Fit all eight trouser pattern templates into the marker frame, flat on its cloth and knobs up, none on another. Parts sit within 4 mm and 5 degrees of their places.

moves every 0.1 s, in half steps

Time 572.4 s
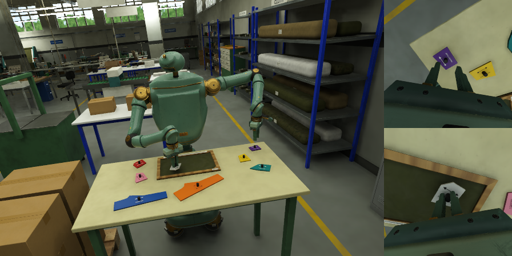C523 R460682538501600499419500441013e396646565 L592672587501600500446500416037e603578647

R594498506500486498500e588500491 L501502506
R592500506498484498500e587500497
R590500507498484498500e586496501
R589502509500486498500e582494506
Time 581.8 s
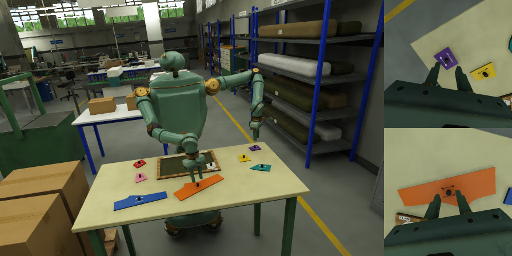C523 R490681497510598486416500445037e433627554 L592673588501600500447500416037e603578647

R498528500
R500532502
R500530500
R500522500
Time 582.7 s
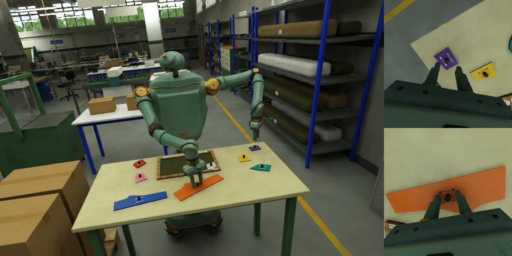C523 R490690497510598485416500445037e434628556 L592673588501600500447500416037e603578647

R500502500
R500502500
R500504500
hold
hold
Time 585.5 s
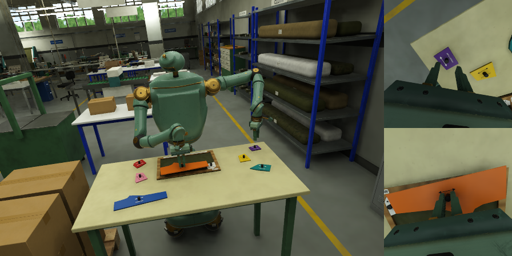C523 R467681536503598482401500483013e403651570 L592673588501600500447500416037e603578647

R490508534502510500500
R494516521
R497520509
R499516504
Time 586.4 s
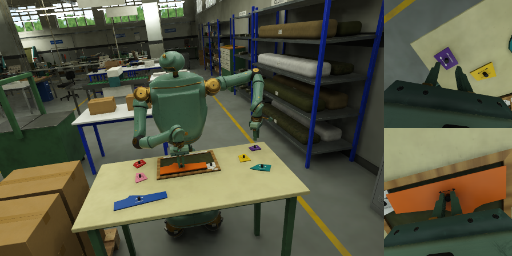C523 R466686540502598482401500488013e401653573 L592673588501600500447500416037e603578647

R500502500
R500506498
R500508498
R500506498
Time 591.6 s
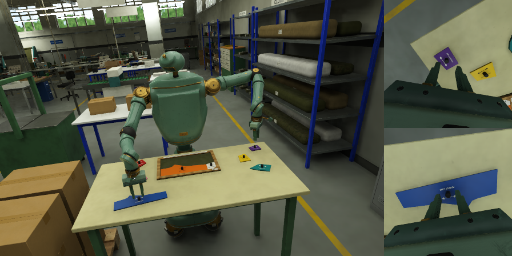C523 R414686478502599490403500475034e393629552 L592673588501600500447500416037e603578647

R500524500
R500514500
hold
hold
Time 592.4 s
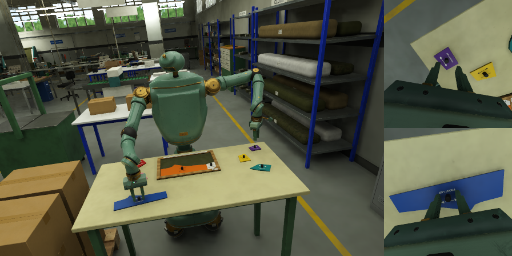C523 R414690478502599490403500475032e394630552 L592673588501600500447500416037e603578647

hold
hold
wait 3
R500490502
R500480502
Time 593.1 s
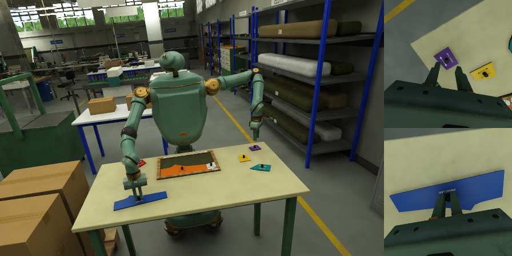C523 R414689478502599490403500474013e393630552 L592673588501600500447500416037e603578647

R500464502
R500454502500496500500
R503460506500488500500
R506472509500480500500
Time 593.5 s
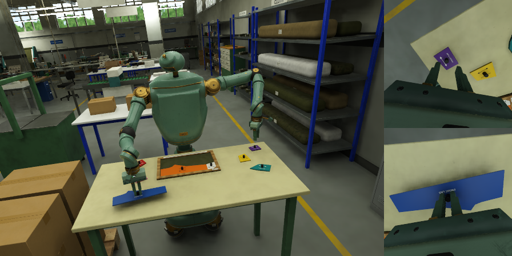C523 R414681478503599490405500470013e391629552 L592673588501600500447500416037e603578647

R511486514500472500500
R515494518500466500500
R517498526500462500500
R520498531502462500500
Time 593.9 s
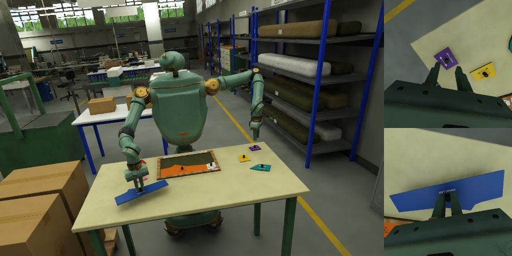C523 R417679482505599490415499447013e389631554 L592673588501600500447500416037e603578647

R524498534502462500500
R529500540500462500500
R534498545500462500500
R537498550502464500500
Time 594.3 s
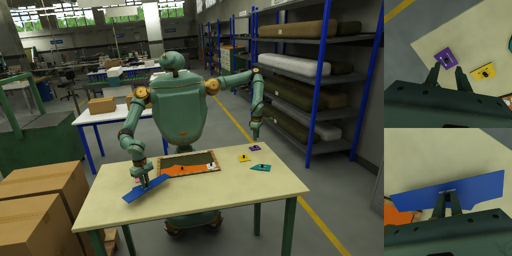C523 R424679490508599492434499425013e386635558 L592673588501600500447500416037e603578647

R540500556502464500500
R543502560500462500500
R541502562500462500500
R541502562502462500500e499520516
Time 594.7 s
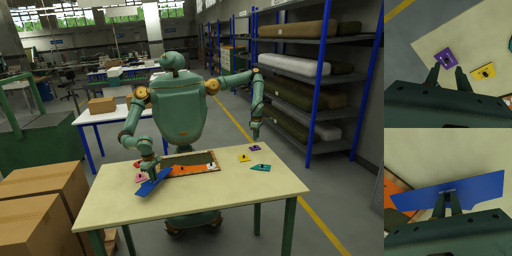C523 R433679503509599494458499409013e384639562 L592673588501600500447500416037e603578647

R543500561502462500500e504518513
R545498559502462500500
R545498559500462500500
R543500561500464500500
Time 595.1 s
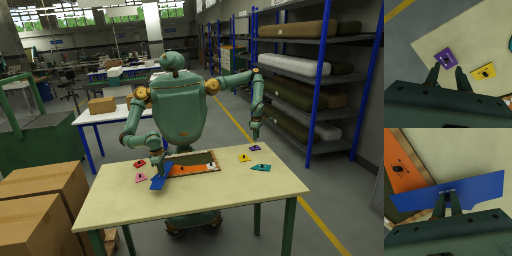C523 R443679517510599498487499401013e385642565 L592673588501600500447500416037e603578647

R544500563502464500500
R545498561502462500500
R545498561500462500500e519512505
R545498561500462500500e523512504
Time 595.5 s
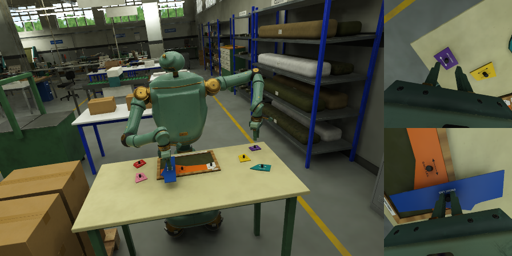C523 R453679530510599501515499401013e387645566 L592673588501600500447500416037e603578647

R545498559502464500500e525508502
R545498559502464500500e526508499
R543498560500462500500e528508499
R543498560500462500500e531508501
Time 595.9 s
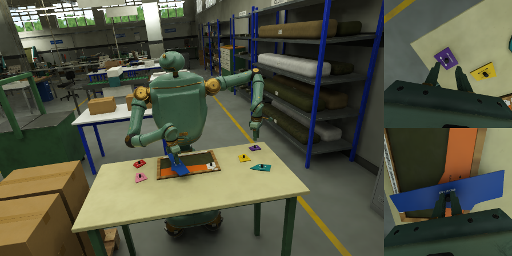C523 R463679544510599504543499410013e393647566 L592673588501600500447500416037e603578647

R543498560500464500500
R543500560500464500500
R540498556500462500500e530494487
R538498552502462500500e528490485
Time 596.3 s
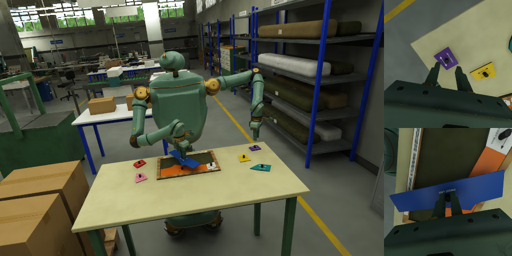C523 R472679557508600506567499426013e400647566 L592673588501600500447500415037e603578647

R533498547502462500500
R527496540500462500500
R524498534500464500500
R522500531500464500500e523492490
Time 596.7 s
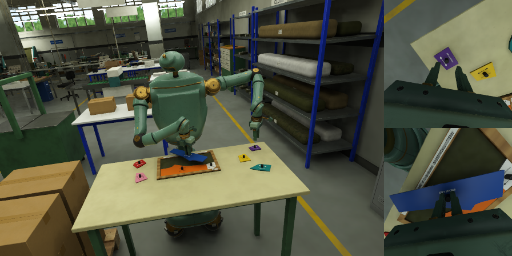C523 R479679566505600508585500448013e406647565 L592673588501600500447500416037e603578647

R517500527500462500500e518490489
R514498522500462500500
R511498516502464500500
R508500511500464500500e511496496
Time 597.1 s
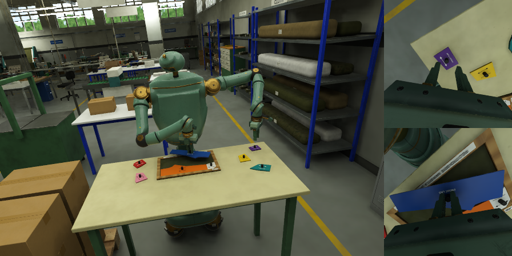C523 R482679572502599510597500475013e411645563 L592673588501600500447500416037e603578647

R503504506500462500500e505492493
R498510502500464500500
R498518500500468498500
R500526498500472498500
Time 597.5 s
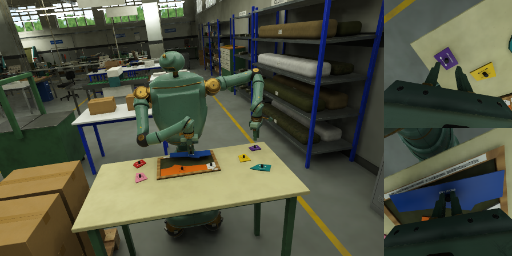C523 R482682573500600510600500502013e411646564 L592673588501600500447500416037e603578647

R500524498500480500500
R500514500500488500500
R500506500
hold
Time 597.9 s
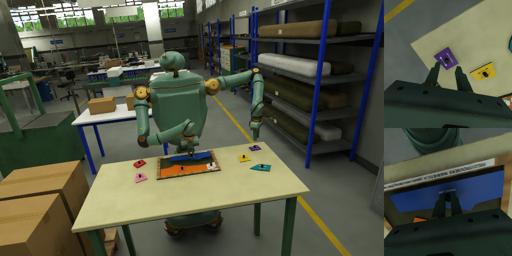C523 R482686572499599510599500513013e411648567 L592673588501600500447500416037e603578647

hold
R500500502
R501504504
R501506506
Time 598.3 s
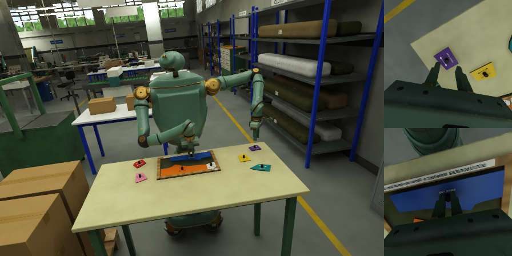C523 R482687573499599510599500513013e411649567 L592673588501600500447500416037e603578647

R503508506
R503506504500498500500
R500504502
R500504502
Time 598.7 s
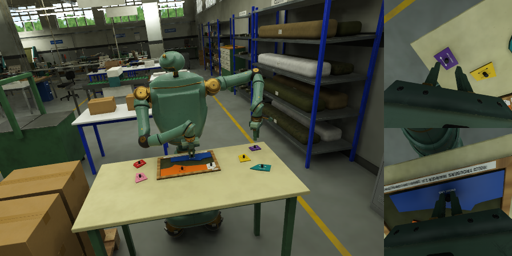C523 R483688574499599510599500514013e412650568 L592673588501600500447500416037e603578647

hold
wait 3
R500498502
R501500504
R503500506500500502500
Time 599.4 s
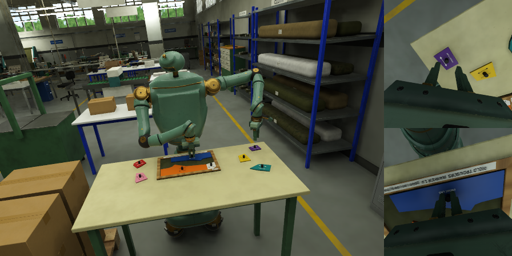C523 R483689574499599510599500513013e412650569 L592673588501600500447500416037e603578647

R503500506
R503500506
R501500506500502500500
hold
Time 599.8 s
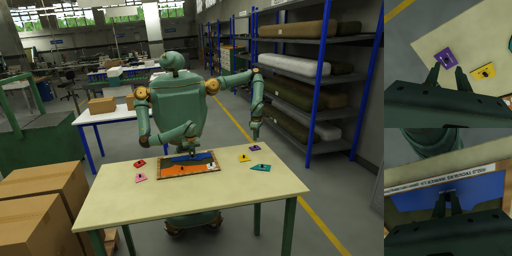C523 R484689575498599510599501513013e413650569 L592673588501600500447500416037e603578647

hold
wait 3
R501500504500500500518
hold
hold
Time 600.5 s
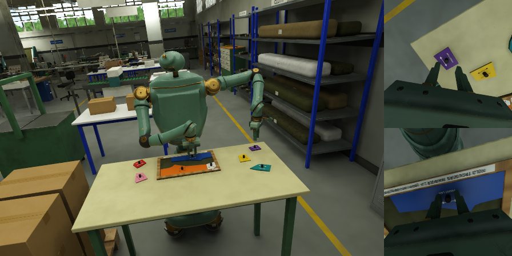C523 R484689575498600510599501513031e413650569 L592673588501600500447500416037e603578647

R500500500
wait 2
R500494502
R500486502
R500474500
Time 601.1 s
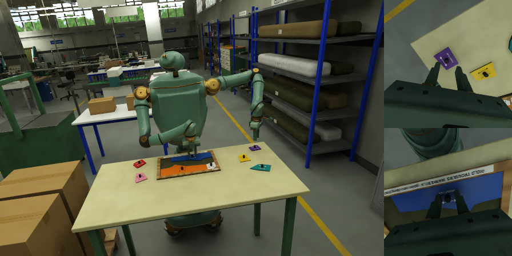C523 R484688575498599510599501513031e413649568 L592673588501600500447500416037e603578647

R498464500
R492470499500502500500
R485480496500504500500e490490488
R474488490500508500500e477496494
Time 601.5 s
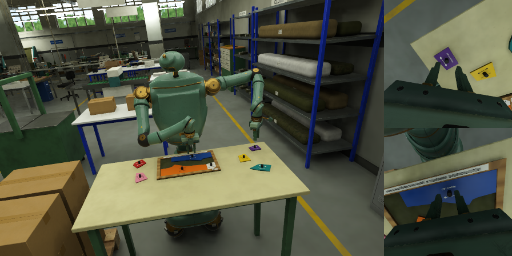C523 R482681575499600510599500511031e412645563 L592673588501600500447500416037e603578647

R463496486500514500500
R448500483500520500500
R433502479498524500500
R419502476498528500500e416498509
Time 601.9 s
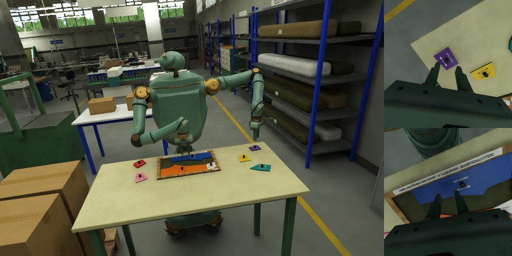C523 R471681571500600509600500497031e400644563 L592673588501600500447500416037e603578647

R410502475498530502500e408496518
R405502478498532502500e403490523
R402500483498534502500e400486532
R400500487498534502500
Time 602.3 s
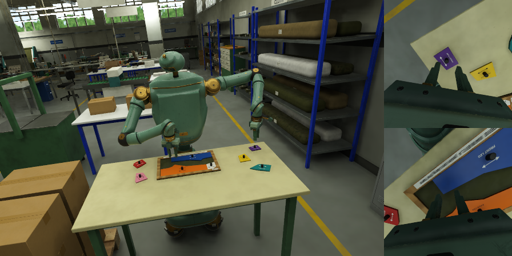C523 R451681565502600507596500472031e379643568 L592673588500600500447500416037e603578647

R399500491498532502500
R400502495498532502500
R400500499496534503500
R400498507496534503500e412456566
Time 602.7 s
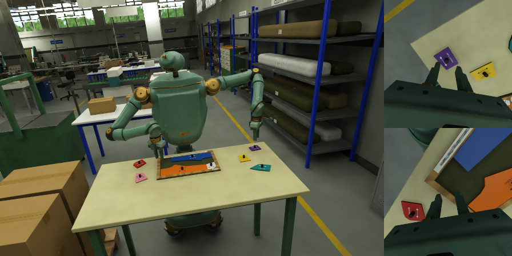C523 R429681564502600505586500449031e357635579 L592673588501600500447500416037e603578647

R398498512498534502500e413444572
R403500515498532502500
R409500516498528502500
R423500513500524502500
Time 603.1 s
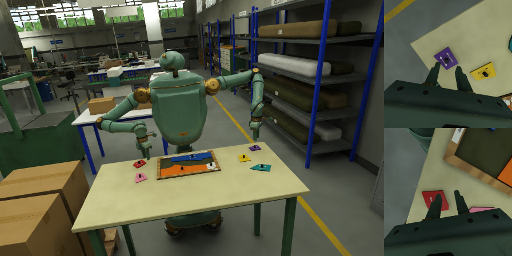C523 R407681566502600502571500429031e339620594 L592673588501600500447500416037e603578647

R437500511500520502500
R453502508498516502500
R467508508498512502500
R481516505500506500500
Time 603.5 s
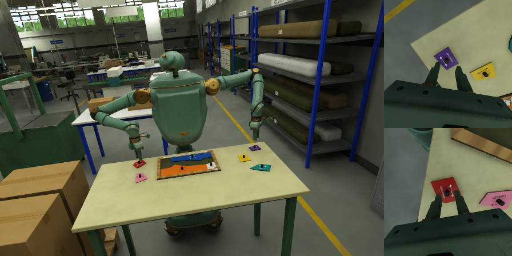C523 R396682568501600502561501421031e333607599 L592673588501600500447500415037e603578647

R490520504
R494522501
R498522502
R500520500
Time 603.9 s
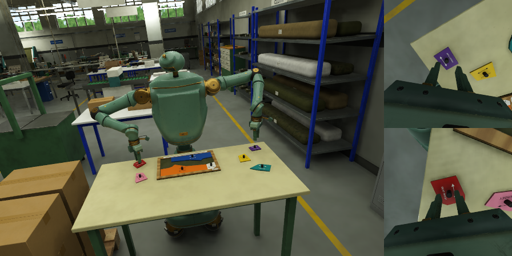C523 R395687568501600502561501421031e333608600 L592673588501600500447500416037e603578647

R500516500
R500512500
R500510500
hold
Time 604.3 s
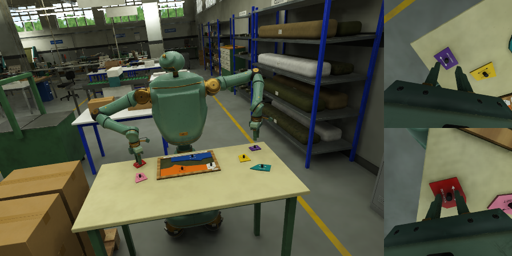C523 R395690568501600502561501421031e334610600 L592673588501600500447500416037e603578647

R500500502
R500500502
hold
hold
R500500500500500500469
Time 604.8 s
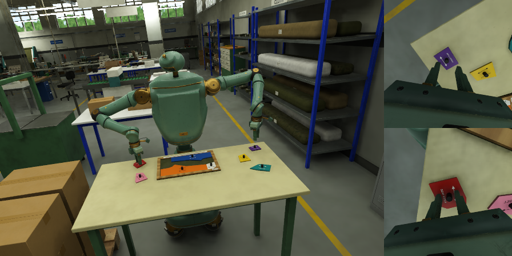C523 R395690568501600502561501421031e334610600 L592673588501600500447500416037e603578647

hold
hold
hold
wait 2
R500492502
